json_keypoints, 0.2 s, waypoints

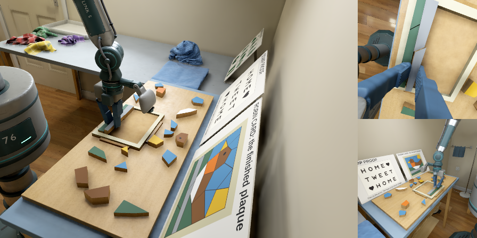R 372 252 48, 1 0 -100, 97 24 1, 16. Camera 887 -199 554, -41 71 -58, 83 55 9
{"arm": {"points": [371.1, 252.4, 167.6, 354.4, 247.7, 47.5, 389.3, 256.5, 47.7]}}

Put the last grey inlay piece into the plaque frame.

{"arm": {"points": [370.5, 251.8, 167.9, 353.8, 247.0, 48.0, 386.7, 255.3, 47.9]}}
